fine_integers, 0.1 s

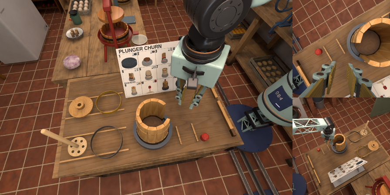R 824 62 1129, -9 4 -100, 79 -60 -9, 29. Camera 1009 291 1593, -6 -50 -86, -99 16 -2
82414,6238,112887,-27483,-13636,998,2906

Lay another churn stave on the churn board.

87180,8866,112202,-28109,-12770,472,2906
